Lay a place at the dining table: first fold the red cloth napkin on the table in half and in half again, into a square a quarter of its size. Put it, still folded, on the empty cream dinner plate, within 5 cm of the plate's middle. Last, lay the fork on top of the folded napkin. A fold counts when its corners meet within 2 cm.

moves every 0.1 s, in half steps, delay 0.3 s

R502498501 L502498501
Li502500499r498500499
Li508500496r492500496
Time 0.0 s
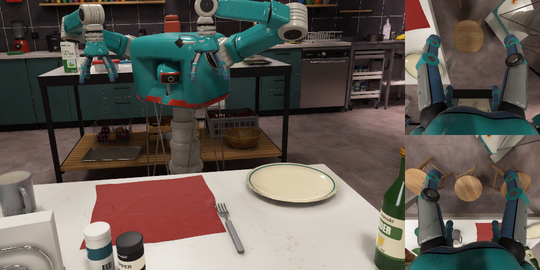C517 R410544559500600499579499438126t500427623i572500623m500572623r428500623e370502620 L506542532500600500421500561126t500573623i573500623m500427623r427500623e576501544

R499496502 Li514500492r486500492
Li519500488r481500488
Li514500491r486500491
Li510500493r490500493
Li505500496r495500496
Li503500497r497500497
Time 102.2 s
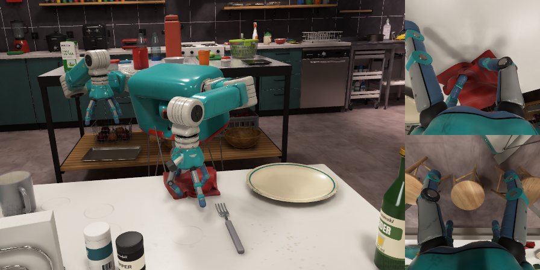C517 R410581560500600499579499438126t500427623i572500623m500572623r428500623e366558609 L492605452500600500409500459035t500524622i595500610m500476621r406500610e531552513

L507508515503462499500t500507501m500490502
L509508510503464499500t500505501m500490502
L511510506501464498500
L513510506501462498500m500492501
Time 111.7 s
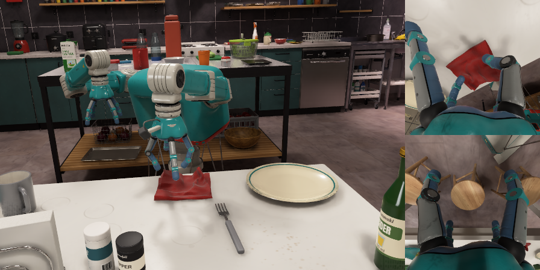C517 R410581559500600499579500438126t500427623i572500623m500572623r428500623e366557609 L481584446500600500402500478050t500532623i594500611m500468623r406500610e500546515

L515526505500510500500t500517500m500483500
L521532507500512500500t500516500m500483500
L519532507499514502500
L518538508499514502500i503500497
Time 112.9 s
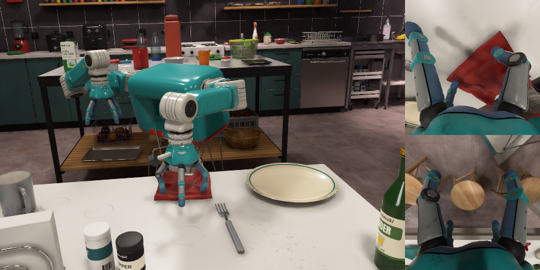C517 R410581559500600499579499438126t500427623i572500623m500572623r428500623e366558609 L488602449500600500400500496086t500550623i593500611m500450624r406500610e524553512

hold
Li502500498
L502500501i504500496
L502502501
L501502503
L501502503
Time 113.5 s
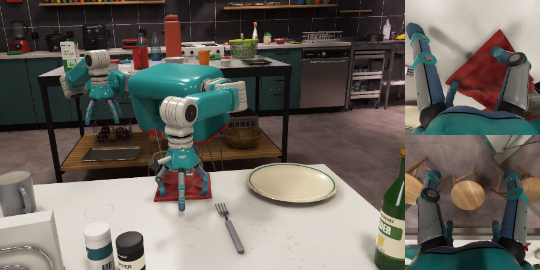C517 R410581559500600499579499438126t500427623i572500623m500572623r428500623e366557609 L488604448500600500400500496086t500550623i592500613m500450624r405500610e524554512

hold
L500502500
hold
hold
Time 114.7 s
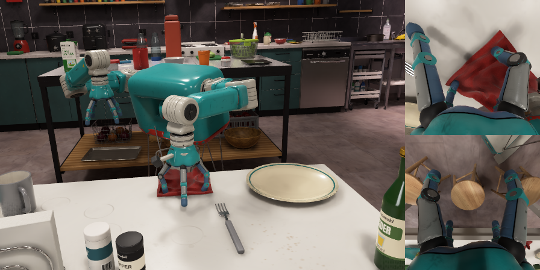C517 R410581560500600499579499438126t500427623i572500623m500572623r428500623e366558609 L489605456501600499400501494086t500550623i592500612m500451623r405500610e532553513

L509504567
L509504560500496500500t500500499
L509504554
L507504547502498501500m500499500
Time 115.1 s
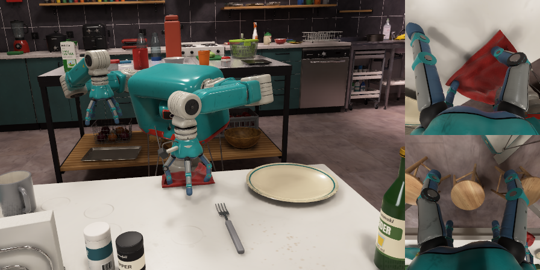C517 R410581560500600499579499438126t500427623i572500623m500572623r428500623e366558609 L490605470501600499400500491086t500550623i592500612m500451623r405500610e544551517

L505504535
L504504520501498503500t500500501
Lm500500501
hold
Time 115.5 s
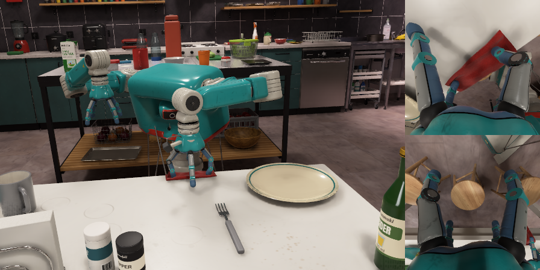C517 R410581560500600499579499438126t500427623i572500623m500572623r428500623e366558609 L492605481501600499401501489086t500550622i592500612m500450623r405500610e552549520

hold
hold
hold
hold
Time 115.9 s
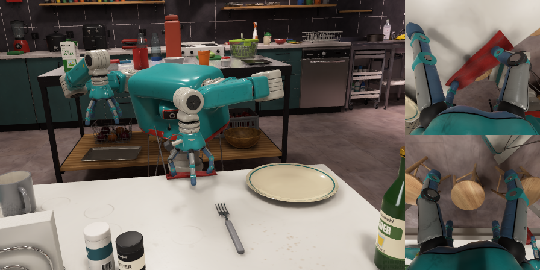C517 R410581560500600499579499438126t500427623i572500623m500572623r428500623e366558609 L492605482500600500401500488086t500550623i592500612m500450623r405500610e553548521

Lt500499500
hold
hold
hold
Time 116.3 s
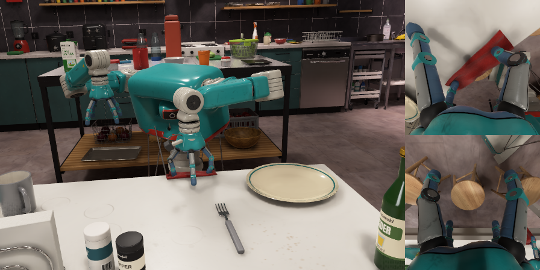C517 R410581560500600499579499438126t500427623i572500623m500572623r428500623e366558609 L492605482500600500401500488086t500550623i592500612m500450623r405500610e553548521

Lm500501501
hold
hold
hold
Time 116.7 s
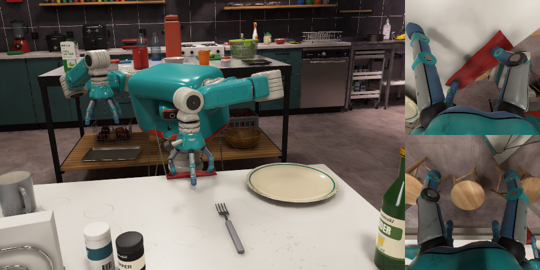C517 R410581560500600499579499438126t500427623i572500623m500572623r428500623e366558609 L492605482500600500401500489086t500550623i592500612m500450623r405500610e553548521

hold
hold
hold
L500504494m500501501
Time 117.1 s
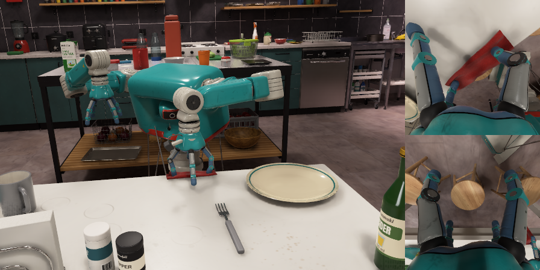C517 R410581560500600499579499438126t500427623i572500623m500572623r428500623e366558609 L492605482500600500401500489086t500550623i592500612m500450623r405500610e553548521

L501504479
L500504464500498500500t500501500
L499504453t500501500m500501501
L499504447499498502500
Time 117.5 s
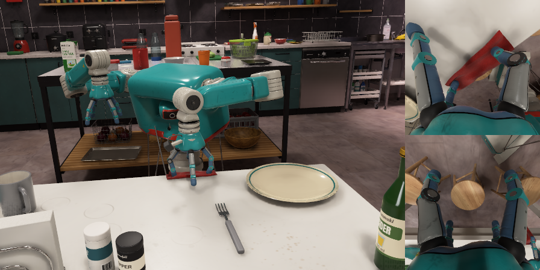C517 R410581560500600499579499438126t500427623i572500623m500572623r428500623e366558609 L492605481500600500401500488086t500549623i592500612m500450623r405500610e553548521

L498504444499498502500
L496504444499498502500t500497500m500505500r499500499
L497504442501498503500t500492500i502500498m500512499r501500501
L499504447499490502500t500487499i499500501m500520498r504500503
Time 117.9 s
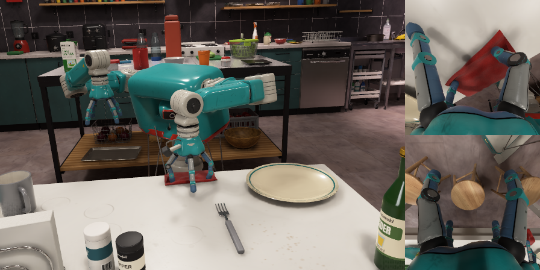C517 R410581560500600499579499438126t500427623i572500623m500572623r428500623e366558609 L492605471501600500401501487087t500550623i592500612m500449624r405500610e547550518

L498504457499478502500t500488499i497500503r506500505
L498504463500470500500t500491499i496500503r506500504
L497504465500466500500t500493500m500506500r505500504
L497502467498464499500
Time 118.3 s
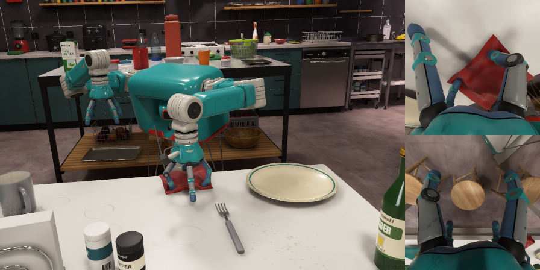C517 R410581560500600499579499438126t500427623i572500623m500572623r428500623e366558609 L491605458500600501403500478060t500538622i590500614m500464622r409500613e537553514

L497504467498464499500m500501501r502500501
L497504473500472500500i501500499r498500498
L500504487500486500500t500500501i503500498r496500497
Lr497500498
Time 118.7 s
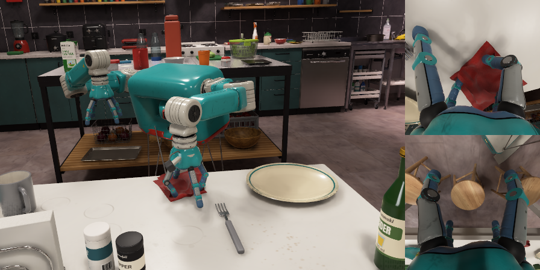C517 R410581560500600499579499438126t500427623i572500623m500572623r428500623e366557609 L490605451500600500412500453047t500530622i587500616m500470621r413500616e528555512

Lt500501501i503500498m500499501r498500499
Li503500497r499500499
L500498500t500503501i503500497m500497502r498500498
Lt500512501i503500497m500489502r497500497
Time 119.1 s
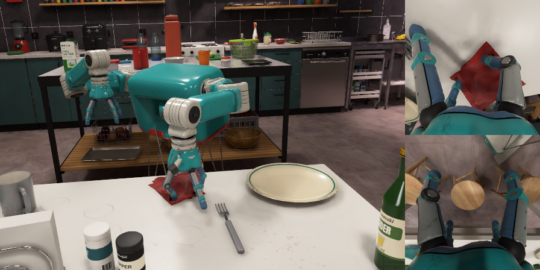C517 R410581560500600499579499438126t500427623i572500623m500572623r428500623e366557609 L490605449499600501415500448047t500530622i590500614m500470622r410500614e526555512

L502500501t500521501i505500495m500479501r494500495
Lt500522500m500477500r492500494
Lt500517499m500479499
Lt500507499m500483499r497500497
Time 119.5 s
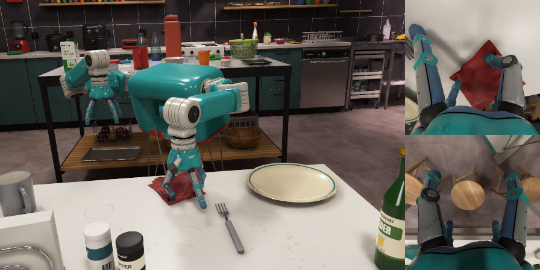C517 R410581560500600499579499438126t500427623i572500623m500572623r428500623e366558609 L489605449500600500415500448058t500537623i590500614m500466623r411500614e525555512

Li505500496m500488499r498500498
Lt500499500
Li502500498
Li502500498m500499500
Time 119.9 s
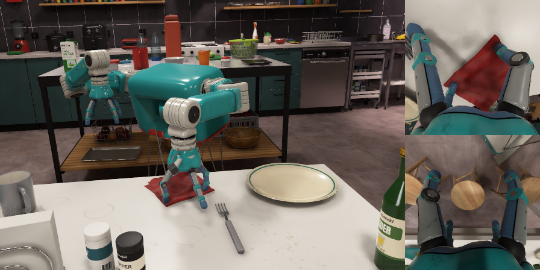C517 R410581560500600499579499438126t500427623i572500623m500572623r428500623e366557609 L490605449500600501415500448102t500556623i592500612m500441622r405500609e525555512

Lt500498501m500502501
Lt500490501i501500499m500515502r502500502
Lt500481499i499500501m500529500r505500504
Lt500473495i497500503m500542494
Lt500479495i495500504r505500504
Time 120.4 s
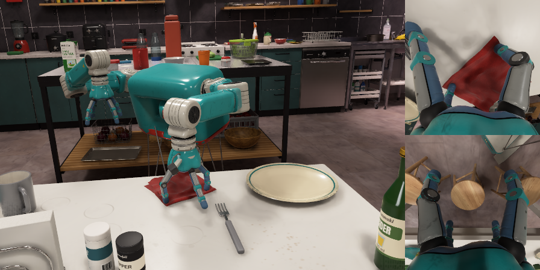C517 R410581560500600499579499438126t500427623i572500623m500572623r428500623e366557609 L490605449500600500415500448102t500555623i593500611m500439622r404500608e526555512

Lt500489497i495500504m500516495r505500504
Lt500489499i495500503m500508498r505500504
Lt500494501i496500503m500500502r506500504
Lt500497502m500497503r506500504
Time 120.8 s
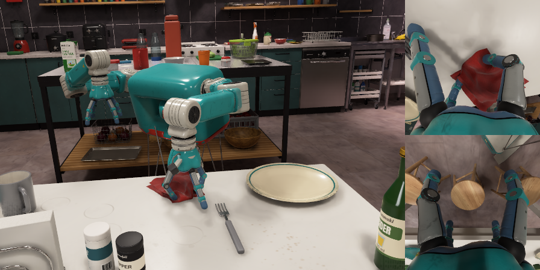C517 R410581559500600499579499438126t500427623i572500623m500572623r428500623e366558609 L490605449500600501415500448040t500529620i590500614m500475620r409500612e526555512

Li497500502r506500504
Lt500500502i501500499m500497502r504500502
Lt500500501i504500497r500500499
Li504500497m500498502r497500498
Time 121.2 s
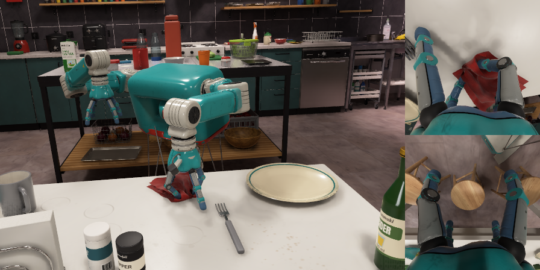C517 R410581559500600499579499438126t500427623i572500623m500572623r428500623e366557609 L490605449500600500415500448028t500521620i586500617m500479620r415500617e526555512

Lr494500497
Lt500504502i502500499m500496502r495500497
L500502500t500521506i504500497m500480505r494500496
Lt500540505i507500495m500459504r496500497
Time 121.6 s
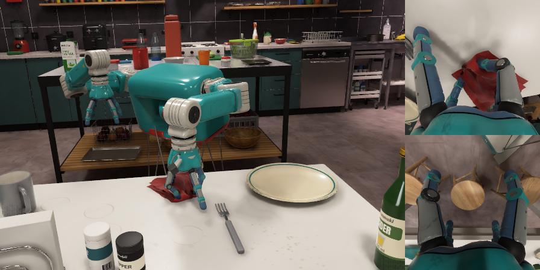C517 R410581560500600499579499438126t500427623i572500623m500572623r428500623e366557609 L490605449500600500415500448030t500521622i587500616m500477621r417500618e526555512

Lt500547499i506500495m500455500r494500495
L502504501t500539493i505500496m500458494r497500497
L504492501t500522492m500467490r497500497
L502468501t500506497m500479491r496500497
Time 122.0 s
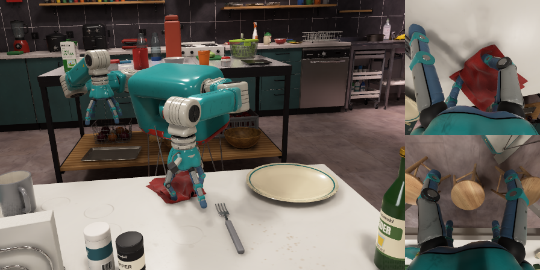C517 R410581560500600499579499438126t500427623i572500623m500572623r428500623e366557609 L490604449499600500415499448062t500539628i591500613m500463626r411500615e525555512

L501444503t500498501m500497499
L501434503t500496502m500507503r496500497
L501426503m500510505r497500497
L499434504r497500497
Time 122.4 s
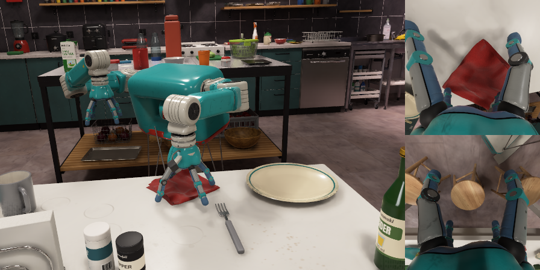C517 R410581560500600499579499438126t500427623i572500623m500572623r428500623e366557609 L490600449500600500415500447126t500576621i596500609m500417618r409500613e524552512

L499466502r497500497
L502492501
hold
hold
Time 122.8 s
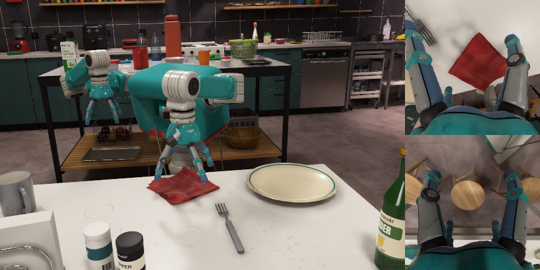C517 R410581560500600499579499438126t500427623i572500623m500572623r428500623e366557609 L490587449500600500415500447126t500573623i596500609m500426622r407500612e521547513

L493500521t500491500m500508500
L486506542500498500500t500487500m500512500
L487508550498496499500t500488500m500511500
L485508550499496502500t500491500m500510499
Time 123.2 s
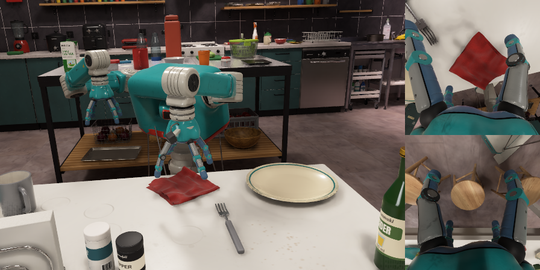C517 R410581559500600499579499438126t500427623i572500623m500572623r428500623e366557609 L489587449500600500415500447126t500573623i596500609m500427623r407500611e523547513

L485508548499496502500t500494500m500511500r497500497
L485508548t500495500m500511500
L485508548500498500500t500495500m500512500
L486508546500498500500t500494500m500511500
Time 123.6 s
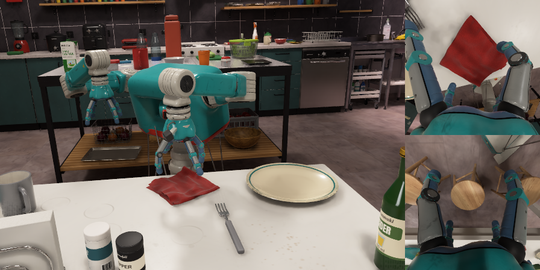C517 R410581560500600499579499438126t500427623i572500623m500572623r428500623e366557609 L486589459500600500416500446105t500559623i596500609m500441623r407500611e532547514

L489506538t500493500m500505500
L492504529499498502500t500492500m500504500
L497500516t500492500
Lt500496500i499500501m500515498r497500498
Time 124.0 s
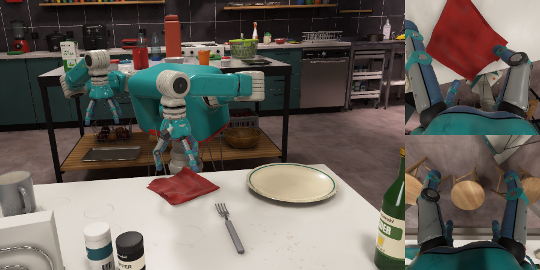C517 R410581559500600499579499438126t500427623i572500623m500572623r428500623e366557609 L483591469500600499417499444084t500552623i596500609m500454623r407500612e538547516

Lt500498500i500500499m500501500r496500497
Lt500499500
L499500502
L499520502i502500498
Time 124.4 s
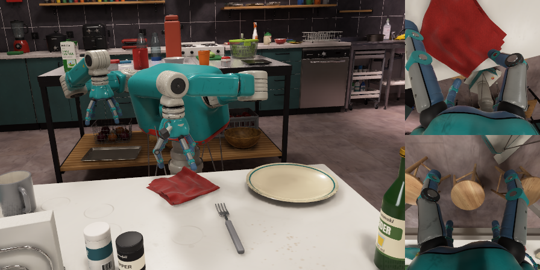C517 R410581560500600499579499438126t500427623i572500623m500572623r428500623e366557609 L482592473499600499418498443069t500543623i596500609m500460623r407500611e540547516

L500540500503500499500i502500498
L500542500i502500498
L497532501
L499524502i502500498
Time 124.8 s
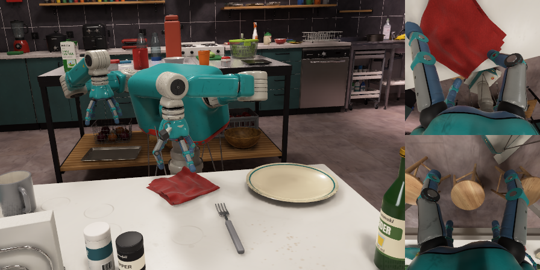C517 R410581560500600499579499438126t500427623i572500623m500572623r428500623e366557609 L481594473499600499418498443070t500542623i593500611m500459623r405500610e541548516

L500518500i502500498
L500510500i502500498
Li502500498
hold
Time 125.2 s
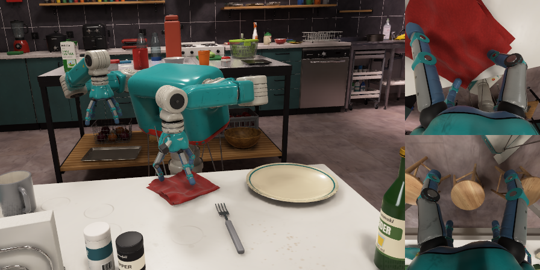C517 R410581560500600499579499438126t500427623i572500623m500572623r428500623e366557609 L481602473499600500418499443070t500542623i592500612m500459623r405500610e540551515

hold
L501498503i504500497
L501502503
L502504501
L502504501i503500497
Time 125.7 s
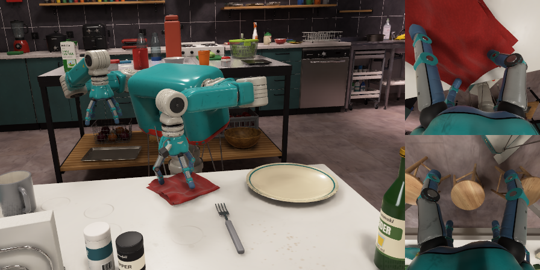C517 R410581559500600499579499438126t500427623i572500623m500572623r428500623e366557609 L481604473499600500418499443070t500542623i590500614m500458623r405500610e540552515

L502506501i503500497
Li503500497
Lt500499500
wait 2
L502482501t500495500m500505500
L505466504
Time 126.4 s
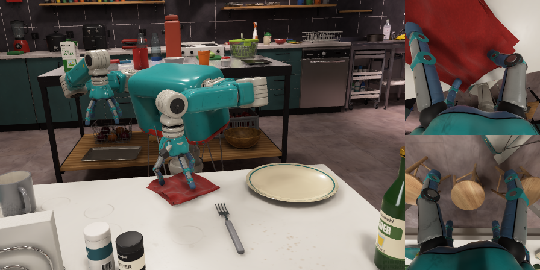C517 R410581560500600499579499438126t500427623i572500623m500572623r428500623e366558609 L481605473499600500418499443070t500542623i593500611m500458623r405500610e540552515

L521454514500496500500t500495500m500505500
L539456522499492497500t500495500m500505500
L546472525498492499500t500495500m500505500
L543488523500492500500t500495500m500505500
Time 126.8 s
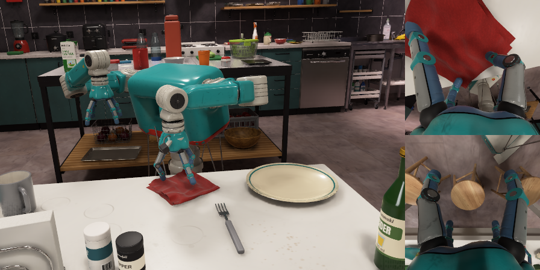C517 R410581559500600499579499438126t500427623i572500623m500572623r428500623e366558609 L482600474499600500418500443062t500538623i593500611m500462623r405500610e541551515

L526496516t500495500m500505500
L508502507t500495500m500505500
L501516503t500495500m500505500
L502528501t500495500m500505500
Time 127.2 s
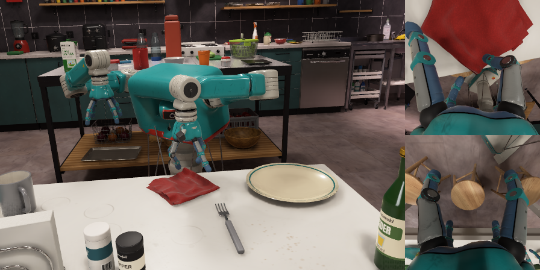C517 R410581560500600499579500438126t500427623i572500623m500572623r428500623e366557609 L491596478500600499422500438051t500532623i593500611m500467623r405500610e549547520

L500520500t500495500m500505500
L500504500t500495500m500505500
Lt500495500m500505500
Lt500495500m500505500
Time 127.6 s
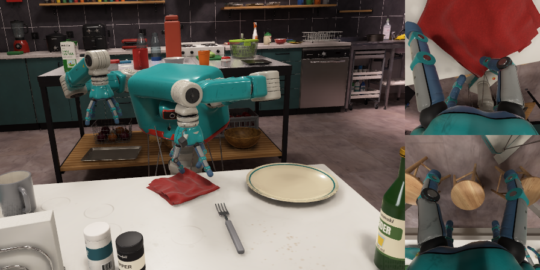C517 R410581559500600499579500438126t500427623i572500623m500572623r428500623e366558609 L491600479500600500422500438039t500525623i593500611m500473623r405500610e551548520

Lt500495500m500505500
Lt500495500m500505500
Lt500495500m500505500
Lt500495500m500505500
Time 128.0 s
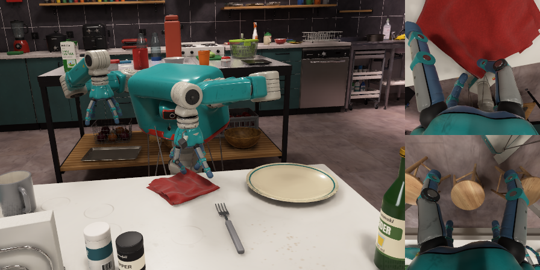C517 R410581560500600499579499438126t500427623i572500623m500572623r428500623e366557609 L491600479500600500422500438027t500519623i594500611m500479623r405500610e551549520

Lt500495500m500505500
Lt500495500m500505500
Lt500495500m500505500
Lt500495500m500505500
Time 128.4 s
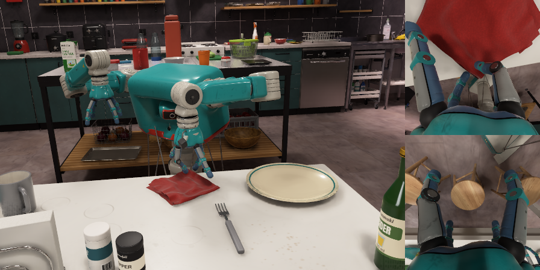C517 R410581559500600499579499438126t500427623i572500623m500572623r428500623e366557609 L491600479500600500422500438015t500513623i594500611m500484623r405500610e551549520

Lt500495500m500505500
Lt500495500m500506500
Lm500506500
Lt500498499m500503499
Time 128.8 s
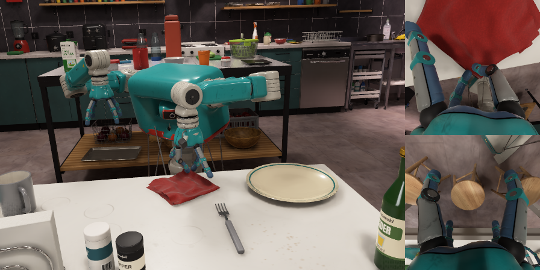C517 R410581559500600499579499438126t500427623i572500623m500572623r428500623e366557609 L491600479500600500422500438004t500507623i594500611m500490624r405500610e551549520

Lt500492495i501500499m500512493r501500500
Lt500495497i498500502m500507496r503500503
hold
Li498500501r502500501
Lt500496498i499500501r501500501
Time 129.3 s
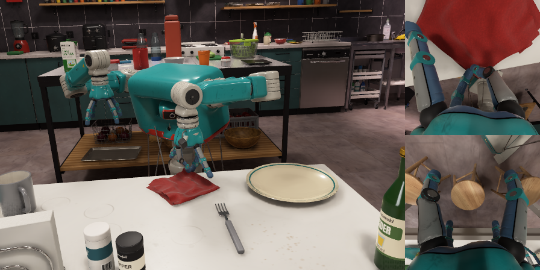C517 R410581559500600499579499438126t500427623i572500623m500572623r428500623e366558609 L491600479500600500422500438000t500503623i594500611m500494624r405500610e551549520

Lm500506497r502500501
Li498500502r503500502
L499504502505500504500t500497498i499500501m500505497r502500501
L499512502511500510500r503500502
L499514502512500513500t500496498
L499510502511500510500t500493497m500509495
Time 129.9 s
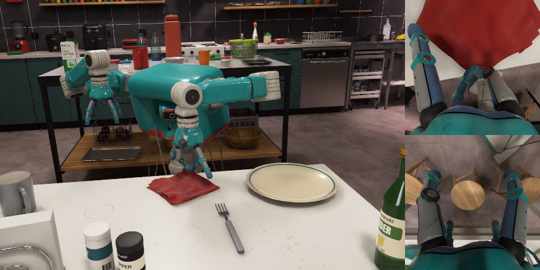C517 R410581560500600499579499438126t500427623i572500623m500572623r428500623e366558609 L491600479500600500422500438000t500504623i590500614m500494624r411500614e551549520

L502504501i499500501r504500502
Lt500494497i498500501m500508496r504500502
L501498503r503500502
hold
